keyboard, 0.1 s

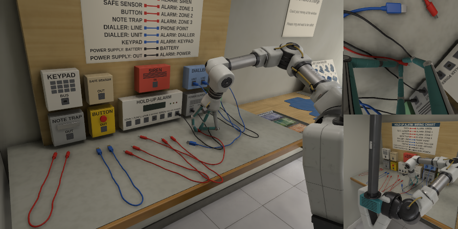R 152 483 984, -19 94 29, -53 -34 78, 15, tips 0 -19 167, 10 6 201, -9 6 201. Base. Camera 495, 2 39 92, 100 -5 0

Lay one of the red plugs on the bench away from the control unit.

> x15 index 10 3 2 middle -10 3 2
